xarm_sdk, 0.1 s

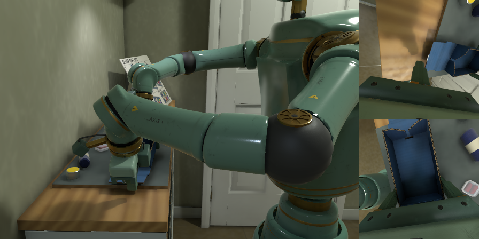R 532 -7 43, 1 38 -93, 100 -3 0, 95. L 520 234 39, -2 -42 -91, -3 -91 42, 0. Base. Camera 424 818 349, -1 -96 -26, -100 1 1
right.set_servo_cartesian([532.1, -6.9, 43.5, -179.9, -22.1, 88.2])
right.set_gripper_position(731)
left.set_servo_cartesian([520.2, 234.3, 38.9, 155.0, 0.0, -2.2])
left.set_gripper_position(0)
base.move(0.0, 0.0, 0.0)

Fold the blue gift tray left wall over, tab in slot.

right.set_servo_cartesian([532.1, -6.8, 43.5, -179.8, -22.1, 88.2])
right.set_gripper_position(688)
left.set_servo_cartesian([520.1, 231.6, 29.3, 155.0, -0.1, -2.1])
base.move(0.0, 0.2, 0.0)
